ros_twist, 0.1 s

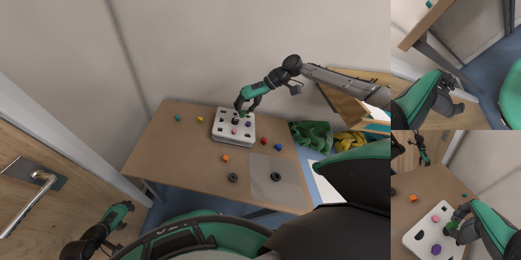R 450 -355 962, -1 0 -100, 34 94 0, 16, tips 15 31 124, 24 62 124, 5 63 125, -10 41 57, -22 42 51. L 245 238 645, 0 1 -100, -88 47 1, 40, tips 15 -19 125, 21 -74 125, 4 -74 125, -12 -75 122, -27 -77 109. Base. Camera 104 -22 1353, 60 -19 -78, -28 -96 2

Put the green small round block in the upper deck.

right_twist: {linear: {x: 0.208, y: -0.084, z: -0.072}, angular: {x: 0.02, y: -0.01, z: -0.52}}
right_gripper: {position: 0.001}
right_thumb: {thumb_x: 0.004, thumb_y: 0.037, thumb_z: -0.021}
right_index: {index_x: -0.001, index_y: -0.022, index_z: -0.008}
right_middle: {middle_x: 0.000, middle_y: -0.022, middle_z: -0.011}
right_ring: {ring_x: 0.000, ring_y: 0.000, ring_z: 0.000}
right_little: {little_x: 0.000, little_y: 0.000, little_z: 0.000}
left_twist: {linear: {x: 0.000, y: 0.000, z: 0.000}, angular: {x: 0.00, y: 0.00, z: 0.00}}
left_gripper: {position: 0.040}
left_thumb: {thumb_x: 0.000, thumb_y: 0.000, thumb_z: 0.000}
left_index: {index_x: 0.000, index_y: 0.000, index_z: 0.000}
left_middle: {middle_x: 0.000, middle_y: 0.000, middle_z: 0.000}
left_ring: {ring_x: 0.000, ring_y: 0.000, ring_z: 0.000}
left_little: {little_x: 0.000, little_y: 0.000, little_z: 0.000}
cmd_vel: {linear: {x: 0.000, y: 0.000}, angular: {z: 0.00}}
